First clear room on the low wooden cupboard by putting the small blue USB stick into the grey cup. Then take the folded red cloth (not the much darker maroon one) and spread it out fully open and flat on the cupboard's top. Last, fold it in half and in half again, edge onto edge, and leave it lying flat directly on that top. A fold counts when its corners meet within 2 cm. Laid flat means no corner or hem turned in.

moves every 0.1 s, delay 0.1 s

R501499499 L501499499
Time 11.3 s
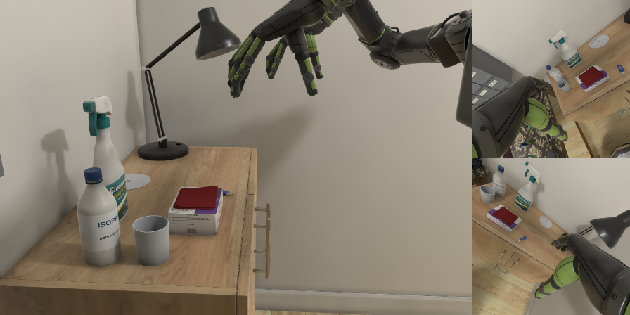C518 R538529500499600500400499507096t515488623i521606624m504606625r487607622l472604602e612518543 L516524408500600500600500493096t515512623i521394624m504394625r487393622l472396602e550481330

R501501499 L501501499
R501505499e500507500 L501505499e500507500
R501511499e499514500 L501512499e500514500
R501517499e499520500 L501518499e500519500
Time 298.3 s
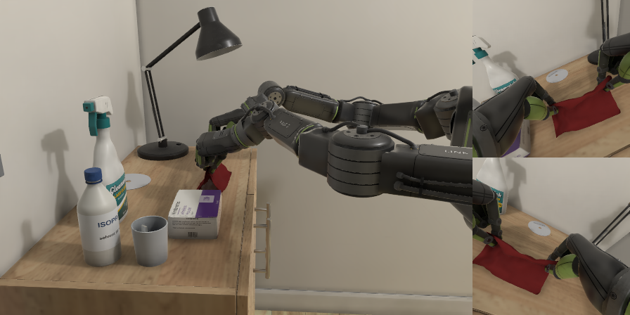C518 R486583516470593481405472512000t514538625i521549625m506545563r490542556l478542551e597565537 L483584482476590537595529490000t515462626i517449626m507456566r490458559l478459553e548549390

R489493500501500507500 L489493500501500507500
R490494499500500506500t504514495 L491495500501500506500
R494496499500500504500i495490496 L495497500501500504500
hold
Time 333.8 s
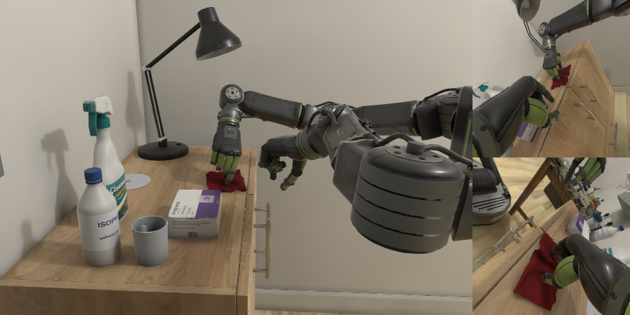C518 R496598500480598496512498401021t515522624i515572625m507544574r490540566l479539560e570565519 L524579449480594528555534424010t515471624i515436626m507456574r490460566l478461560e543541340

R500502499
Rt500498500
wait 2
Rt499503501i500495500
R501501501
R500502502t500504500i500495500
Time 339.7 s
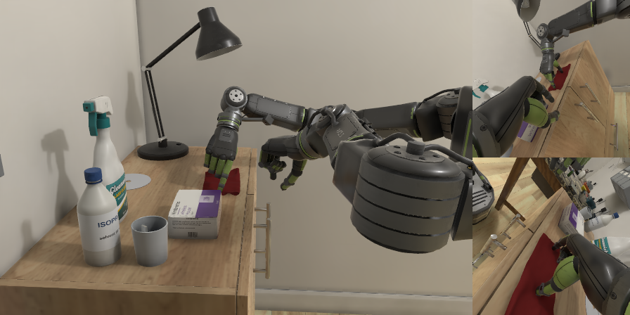C518 R492598495479598500494499400062t515492624i515595626m507544574r491540566l479539560e572568519 L524579449480594528555534424010t515471624i515436626m507456574r490460566l478461560e543541340

R499501496500502500500t500504501i500498500
Rt501513502i501488501m500500498r499500498l500500498
R500500498t501523502i501478501m500500497r500500497
Rt502527501i502475500m500500497r500500497l501500497
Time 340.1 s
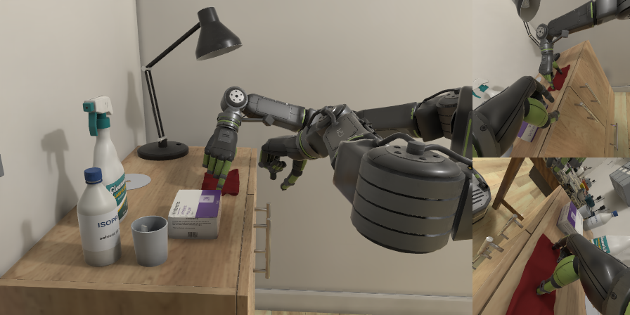C518 R492598493479598501491499400058t514495625i515594626m507544573r490540565l479539559e572568519 L524579449480594528555534424010t515471624i515436626m507456574r490460566l478461560e543541340

Rt502517500i501486499m500500497r500500497
Rt502510498i501489497m500500497r500500497l501501497
Rt502508497i500496498m500500497r500500497
R501502499t502505498i500500499m500500497r500500497l500500498
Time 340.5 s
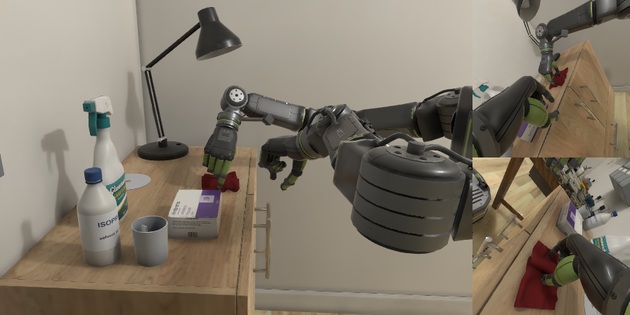C518 R492597494479598501491499400027t514515626i516571626m507544569r490540561l479539556e572568519 L524579449480594528555534424010t515471624i515436626m507456574r490460566l478461560e543541340

Rt501507499i499498500m500500497r500501497l500500498
Rt501504500i499499500m500501498r499501499l500501498
Rt501503500i499500501l500501500
R501500498501500500500t501492502i499512503m500500503r500500502l500500502
R501500499502500500500t501477501i499524502m500500506r500500504l501498503
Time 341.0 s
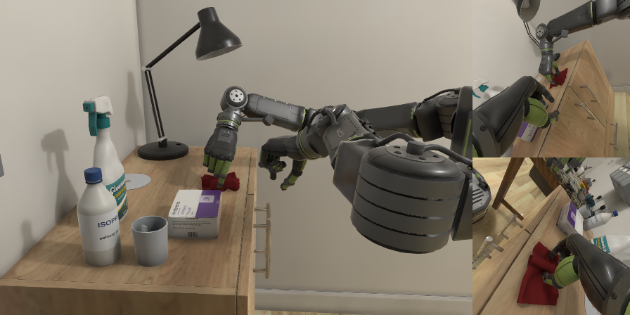C518 R492598494479598501491499400021t514520624i515568625m507545565r490541558l479541553e572568519 L524579449480594528555534424010t515471624i515436626m507456574r490460566l478461560e543541340

R501500501t501472499i499536498m500499504l500499505
R501501503t501477497i501532495m499500505r500500502l500499504
R501500504i502523494m500500504r500500502l500500503
R502498506i502513495m500500503r500500502
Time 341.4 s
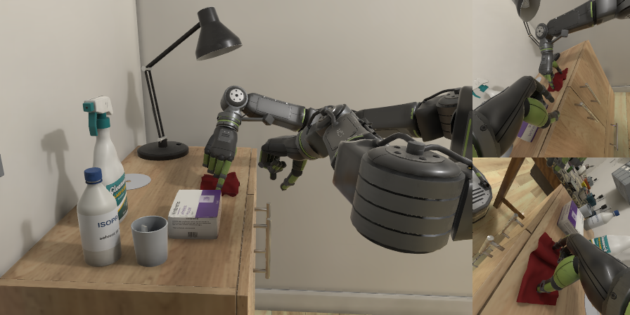C518 R492598494479598503491501400064t515494624i514601624m506544571r490541562l478539558e572568519 L524579449480594528555534424010t515471624i515436626m507456574r490460566l478461560e543541340

R502498506t500498500i501501500r500500502
R501499506t500499500i500494503r500500502
R501499505i499495502
R501499505
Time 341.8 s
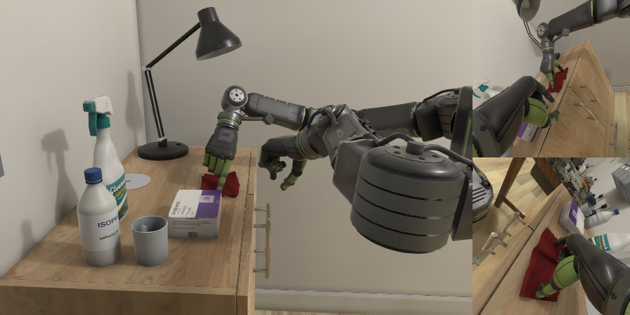C518 R492598497479598503491501400073t515488623i516608623m506544574r490541565l478539559e572567520 L524579449480594528555534424010t515471624i515436626m507456574r490460566l478461560e543541340

R502499504
R501499503
R501499501
hold
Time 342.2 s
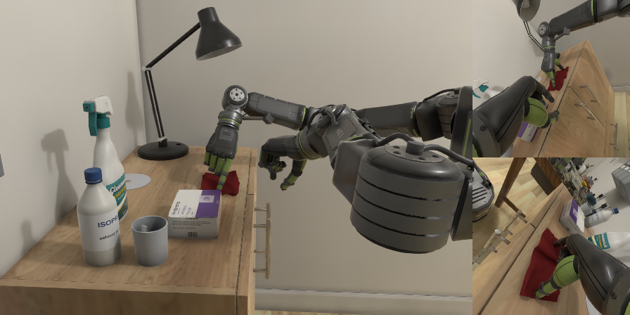C518 R492598499479598503491501400072t515488623i515606624m506544574r490541565l478539559e573567520 L524579449480594528555534424010t515471624i515436626m507456574r490460566l478461560e543541340

R501500499
hold
R501500499
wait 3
R501500499499500500500i501499501
R501501500498500500500
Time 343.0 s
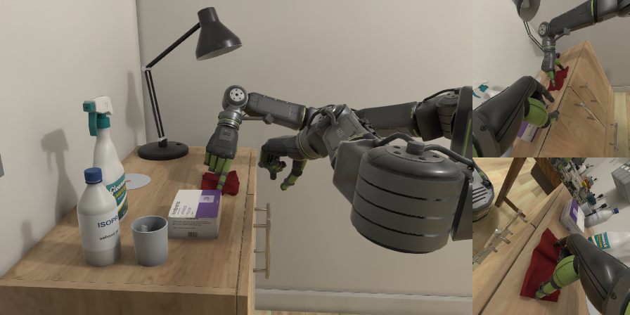C518 R492598499479598503491501400072t515488623i515606624m506544574r490541565l478539559e573567520 L524579449480594528555534424010t515471624i515436626m507456574r490460566l478461560e543541340

hold
R501501499499501500500
R500501499500505500500t501500500
R500501500500509500500
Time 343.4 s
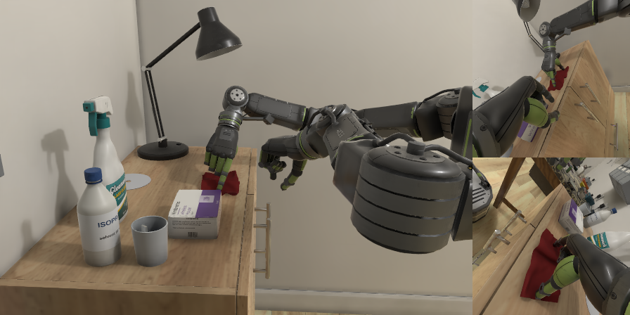C518 R492598499479598501489499401072t514487623i516605624m506544574r490541565l479539559e573567520 L524579449480594528555534424010t515471624i515436626m507456574r490460566l478461560e543541340

R501500500499512500500
R502500500499515500500t503501501i499500500
R501501500500517500500
R501501500500517500500
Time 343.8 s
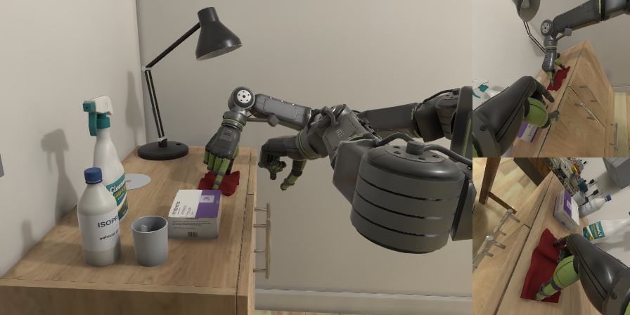C518 R492598500480598505471499404074t513486622i515606624m506544574r490541565l479539559e577569523 L524579449480594528555534424010t515471624i515436626m507456574r490460566l478461560e543541340

R501500500500517500500t503503501
R501501501500518500500t504503501i501499500
R501501500500518500500
R501501500500518500500
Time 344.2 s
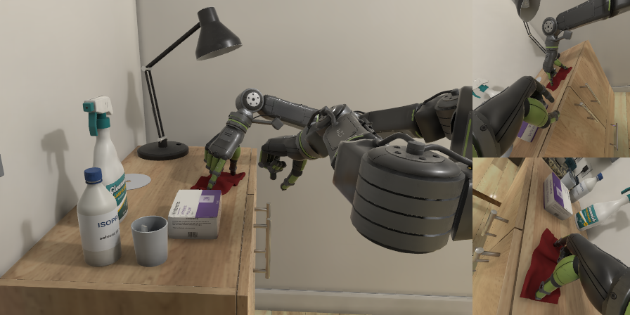C518 R492598501482598511447500415073t515487622i515606623m506544574r490541565l479539559e581571526 L524579449480594528555534424010t515471624i515436626m507456574r490460566l478461560e543541340

R501501500500518501500t503503501
R501501500500518501500
R501501500499518500500
R501501500499517500500i500498500
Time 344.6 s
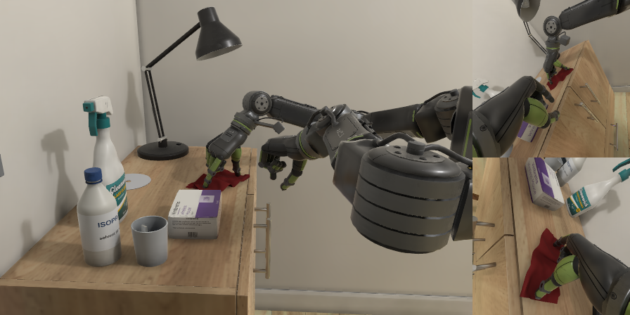C518 R492598501485598516426499432072t515488622i516606623m506544574r490541565l479539559e585572529 L524579449480594528555534424010t515471624i515436626m507456574r490460566l478461560e543541340

R501501500500517501500i500497501
R501501500500518501500i499496501
R500501500500518500500i500495502
R500501500500518500500t503501500i500494502
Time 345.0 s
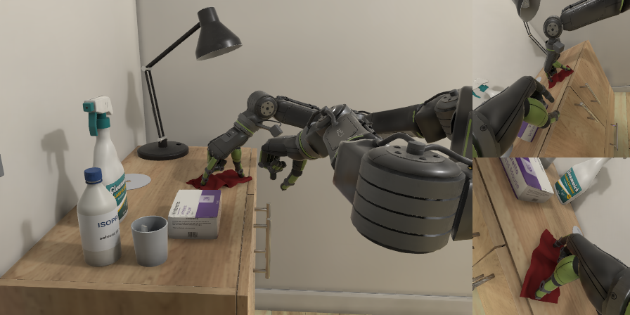C518 R492598502489598519411499454070t515488622i515603624m506544574r490541565l479539559e586572529 L524579449480594528555534424010t515471624i515436626m507456574r490460566l478461560e543541340

R500501500500518500500t503499499i500494502
R501501500500518500500t502497498i500495501
R501501501501518500500t501496498i500495501
R501501501501518500500t499499501
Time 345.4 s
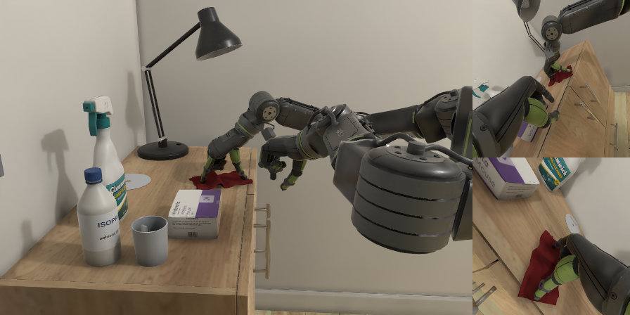C518 R492598502494598520402498478070t518486621i515599625m506544574r490541566l479539559e585573528 L524579449480594528555534424010t515471624i515436626m507456574r490460566l478461560e543541340

R501501501501518499500t498502502
R500501501501517499500t498503502
R500501500500517500500t499503501i501497501
R501501501500516500500
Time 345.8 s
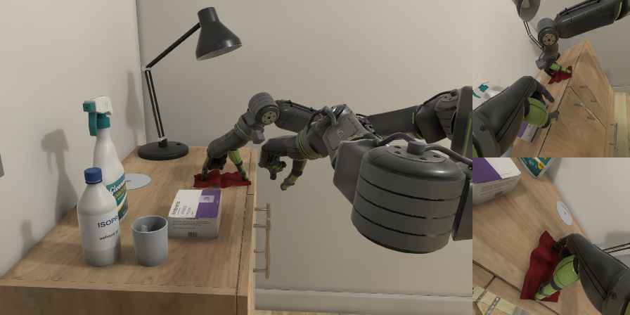C518 R492598503499598522400498504069t514486622i515597626m506544574r490541566l479539559e582574526 L524579449480594528555534424010t515471624i515436626m507456574r490460566l478461560e543541340

R501501501501513499500t501502501
R501501500501509499500t502502501
hold
R501502500500502499500i500499500
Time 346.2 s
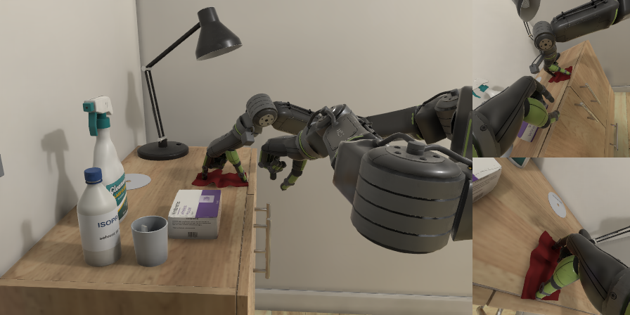C518 R492598503502598522402498520067t514488623i516596626m506544574r490541566l479539559e579574523 L524579449480594528555534424010t515471624i515436626m507456574r490460566l478461560e543541340

hold
Rt503501501i499500500
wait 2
R501501499i501500500
hold
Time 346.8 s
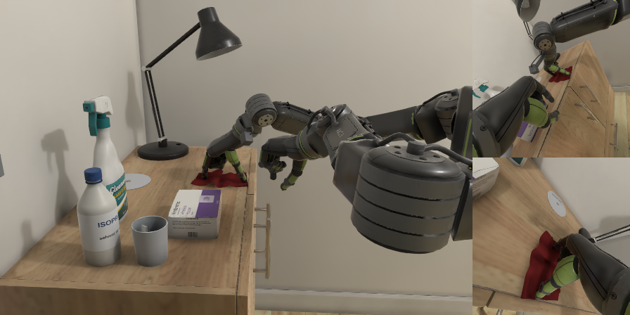C518 R492598503503598521402498521068t515488623i515597626m506544574r490541566l479539559e579574523 L524579449480594528555534424010t515471624i515436626m507456574r490460566l478461560e543541340

Ri501500500
Ri501500500
hold
Ri501500500
R499496499
R496488499500499500500
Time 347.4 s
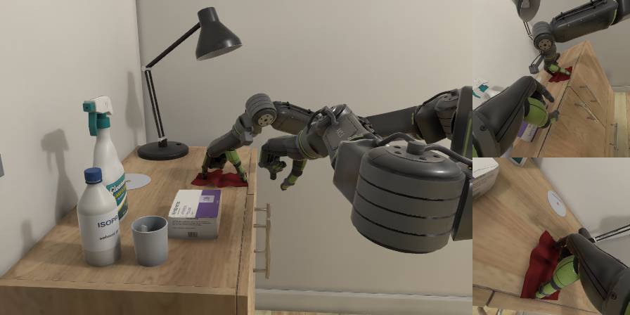C518 R492598504503598522402499521068t515488623i516598626m506544574r490541566l479539559e579574523 L524579449480594528555534424010t515471624i515436626m507456574r490460566l478461560e543541340

R489486501497497502500i500502499
R483490504493494505500t499500500i499506499
R479495506491492506500i499507499
R477498507490491505500t499499500i500505499
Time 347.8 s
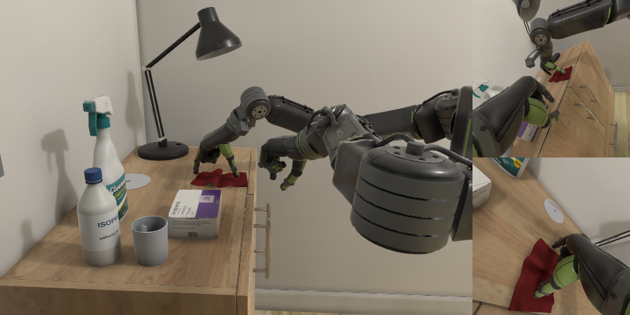C518 R486594504498599515401496515070t516488623i516602625m506544574r490541566l479539559e577573522 L524579449480594528555534424010t515471624i515436626m507456574r490460566l478461560e543541340

R482503504493493504500t499499500i500502499
R490508501
R496508500
R500503500500500501500
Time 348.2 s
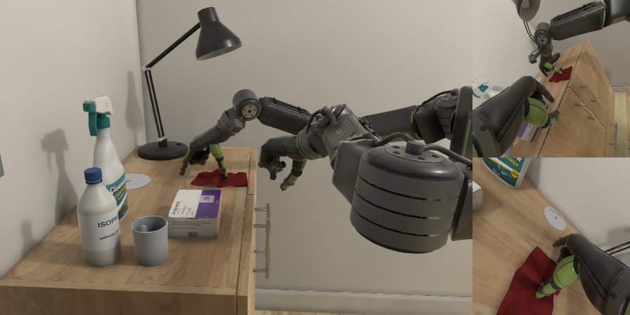C518 R479597506494600506401493507072t515488623i515605624m506544574r490541566l479539559e576574521 L524579449480594528555534424010t515471624i515436626m507456574r490460566l478461560e543541340

hold
R501499499
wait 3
R501500499t500501500
hold
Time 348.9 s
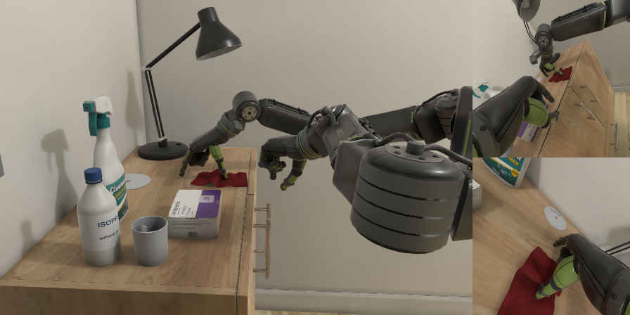C518 R479597506493600506401493507072t515487623i515605624m506544574r490541566l479539559e576574521 L524579449480594528555534424010t515471624i515436626m507456574r490460566l478461560e543541340

hold
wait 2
R503500499t501501500
R507500499
R510500499
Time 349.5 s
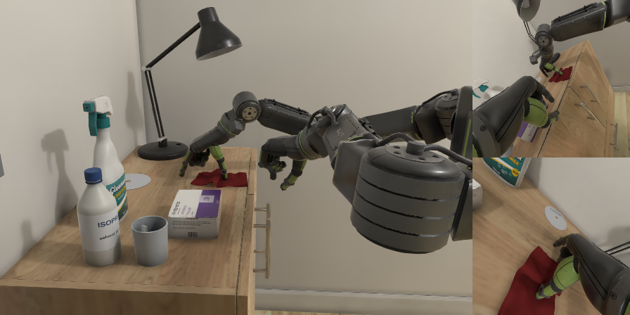C518 R479597506493600506401493507072t514488623i515605624m506544574r490541566l479539559e577574521 L524579449480594528555534424010t515471624i515436626m507456574r490460566l478461560e543541340

R512500498t501500500
R512500498t501501500
R513500499t502503500
R513500498
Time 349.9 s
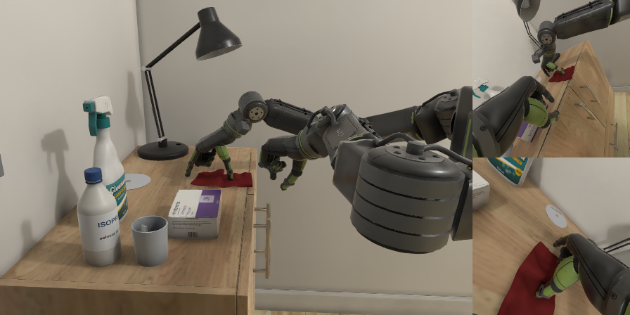C518 R484597506493600506401493507070t515489623i515605624m506544574r490541566l479539559e580575524 L524579449480594528555534424010t515471624i515436626m507456574r490460566l478461560e543541340

R513500498
R513500498
R513500498
R511500498
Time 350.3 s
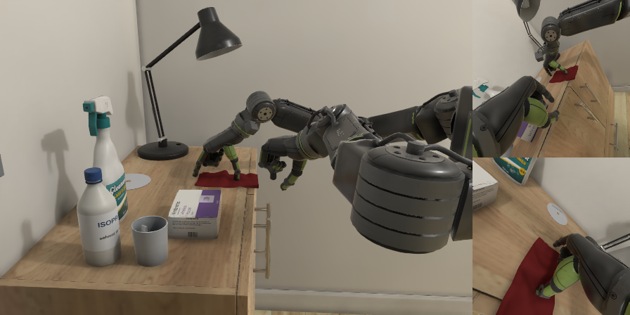C518 R489597505493600506401493507067t516492623i515605624m506544574r490541566l479539559e584576527 L524579449480594528555534424010t515471624i515436626m507456574r490460566l478461560e543541340

R510500498
R507500499500500500500t500500501
hold
hold
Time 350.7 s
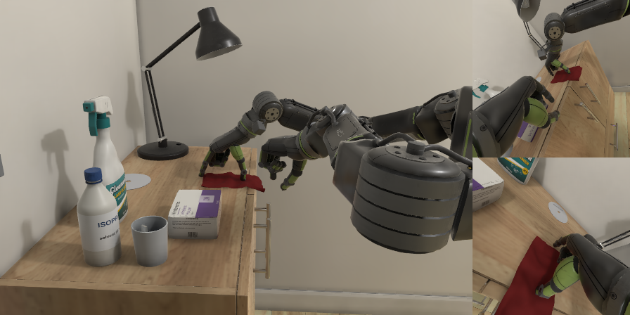C518 R493597505493600506401493507067t516492623i515605624m506544574r490541566l479539559e587576528 L524579449480594528555534424010t515471624i515436626m507456574r490460566l478461560e543541340

hold
hold
Rt499499499
hold
hold
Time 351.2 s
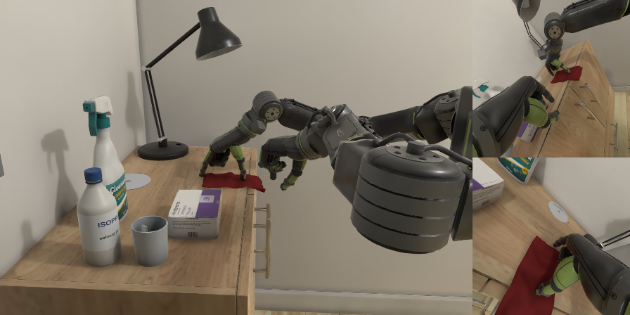C518 R493597505494600506401493507067t516493623i515605624m506544574r490541566l479539559e587576528 L524579449480594528555534424010t515471624i515436626m507456574r490460566l478461560e543541340

Rt499500500
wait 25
Rt501500500
hold
hold
R504492499499500503500
R508484499498499506500t499509503i499490502
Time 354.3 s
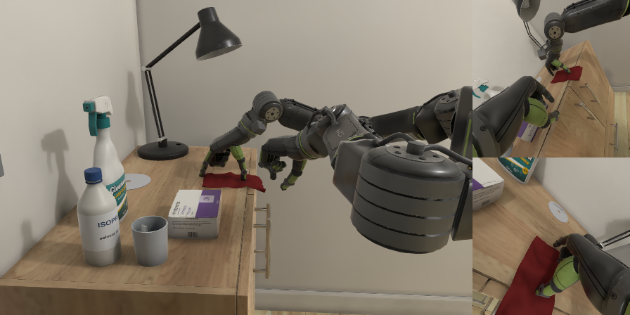C518 R493597505493600506401493507067t516492623i515605624m506544574r490541566l479539559e587576528 L524579449480594528555534424010t515471624i515436626m507456574r490460566l478461560e543541340

R515483498499499510500t499518502i500482502
R521488497499499513500t499515501i500484501
R526493497499499514500t500508499i500488500
R527495497499499515500t500507499i500488500
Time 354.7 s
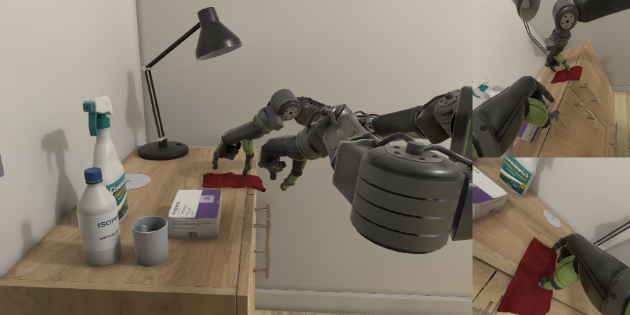C518 R499591505477597504403477506043t515508625i515588625m506544574r490541566l479539559e596575534 L524579449480594528555534424010t515471624i515436626m507456574r490460566l478461560e543541340

R528496497500499516500t500505500i500493500
R528497497500499516500t500505500i500496500
R527499497500499516500i500496500
R525501497500499515500t500502500
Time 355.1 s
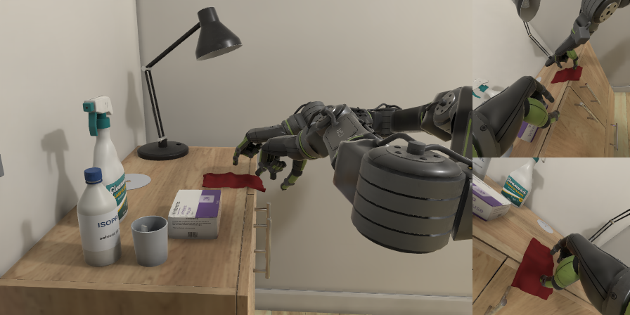C518 R511590504454589504411454505033t515514625i515579625m506544574r490541566l479539559e616571541 L524579449480594528555534424010t515471624i515436626m507456574r490460566l478461560e543541340

R523504497500499514500t500503500e529466508
R520506498500500514500t500501500e519463506
R517507497500500514500t500505499i500494499m500500499e509467504
R516508497501499515500t500501500i500498500m500500501
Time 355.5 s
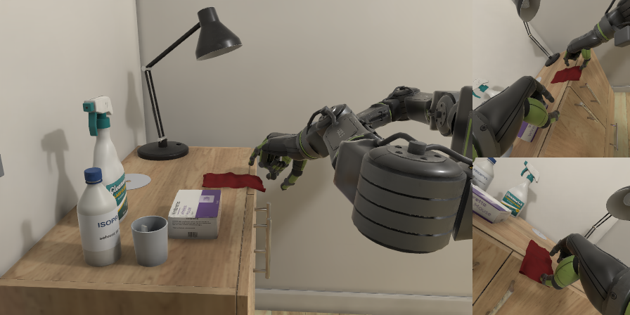C518 R519591503436577503423436504029t515516625i515575625m506544574r490541566l479539559e629557545 L524578449480594528555534424010t515471624i515436626m507456574r490460566l478461560e543541340

R514509497501498516500t500501500i500501500m500500501
R513511497500498516500m500500501
R510514498500499515500e515536496
R506518499500499515500e521554490
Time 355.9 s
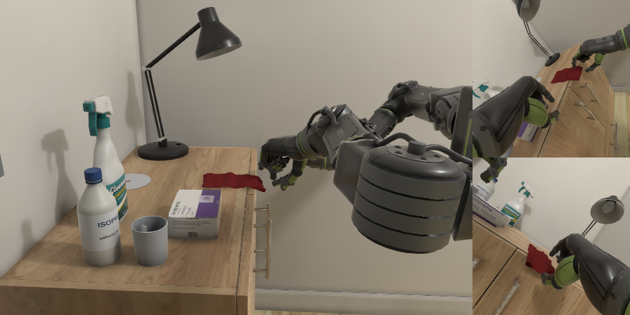C518 R524596502420560502440420502027t515518624i515575625m506544575r490541566l479539559e630553546 L524579449480594528555534424010t515471624i515436626m507456574r490460566l478461560e543541340

R503515500500499510500
R501506498501499504500
hold
hold
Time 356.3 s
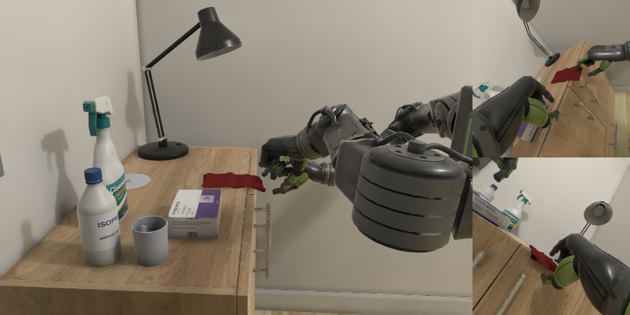C518 R525600502413550502450413501027t515518624i515575625m506544575r490541566l479539559e636569542 L524579449480594528555534424010t515471624i515436626m507456574r490460566l478461560e543541340

hold
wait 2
R499499499
hold
hold
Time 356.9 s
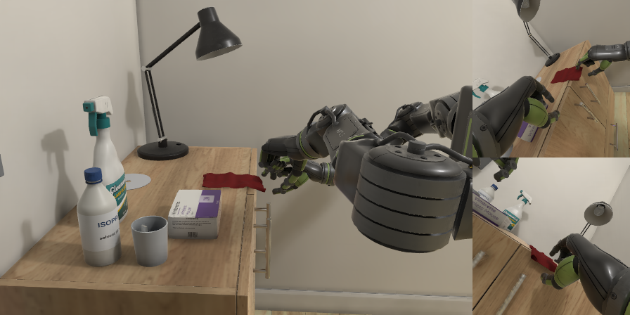C518 R525600502413550502450413501027t515518624i515575625m506544575r490541566l479539559e636569542 L524579449480594528555534424010t515471624i515436626m507456574r490460566l478461560e543541340

R494500500
R487500501
R483499501
R483499501
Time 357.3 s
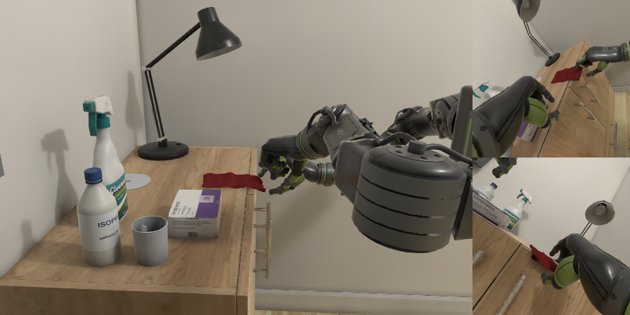C518 R522601502413550502450413501027t515518624i515575625m506544575r490541566l479539559e636573541 L524579449480594528555534424010t515471624i515436626m507456574r490460566l478461560e543541340

R485498501500500501500
R488497501t500505500i500495500
R494497500
R500496499t500505500i500495500
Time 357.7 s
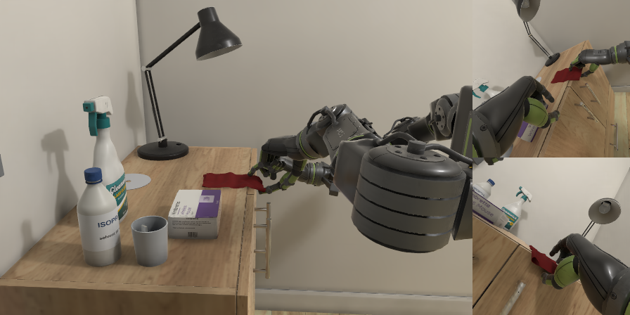C518 R515600503413550502450413501025t515519624i515574625m506544575r490541566l479539559e633579539 L524579449480594528555534424010t515471624i515436626m507456574r490460566l478461560e543541340

R502496498t500504500i500495500
R502496499t500504500i500495500
R502497499t500504500i500495500
R502497499t500504500i500495500
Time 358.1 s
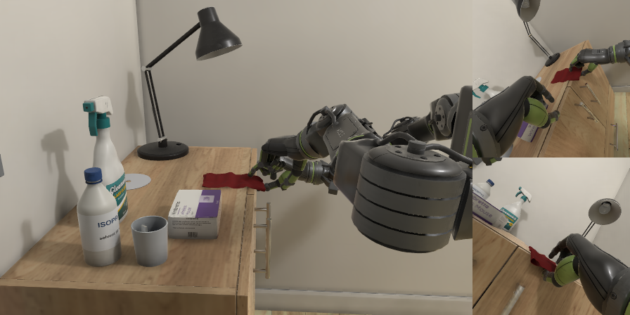C518 R516599503413550502450413501016t515524624i515568625m506544575r490541566l479539559e633579539 L524579449480594528555534424010t515471624i515436626m507456574r490460566l478461560e543541340

R502497499t500504500i500495500
Rt499505500i500495500
R501498499t499505500i500495500
Rt500505500i501495500
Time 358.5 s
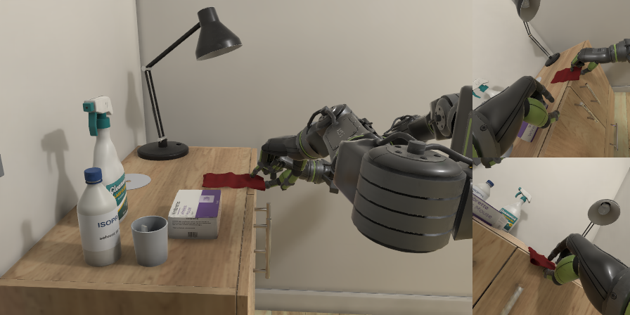C518 R516599503413550502450413501008t515529625i515562626m506544575r490541566l479539559e633578540 L524579449480594528555534424010t515471624i515436626m507456574r490460566l478461560e543541340

Rt500505500i501495500
Rt500505500i501495500
Rt500505500i500495500
Rt500505500i500495500
